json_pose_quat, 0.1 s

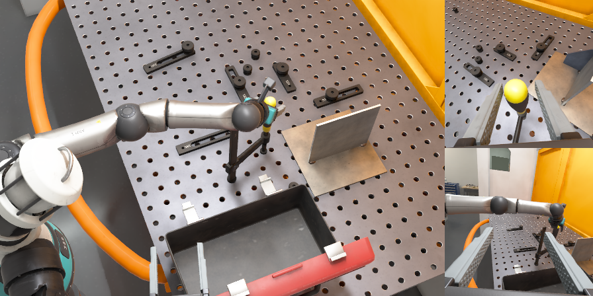R 301 -169 1313, 29 96 -7, 96 -29 1, 80. L 695 213 1122, 56 48 -67, 64 -77 -1, 50. Camera 206 -633 2441, 20 49 -85, 93 -37 0
{"right": {"position": [0.301, -0.169, 1.313], "rotation": [0.404, -0.585, -0.439, -0.549], "gripper": 0.080}, "left": {"position": [0.695, 0.213, 1.122], "rotation": [0.143, -0.860, -0.310, -0.379], "gripper": 0.050}}

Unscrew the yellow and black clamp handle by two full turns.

{"right": {"position": [0.301, -0.168, 1.313]}, "left": {"position": [0.695, 0.213, 1.120], "rotation": [0.125, -0.874, -0.268, -0.385], "gripper": 0.051}}
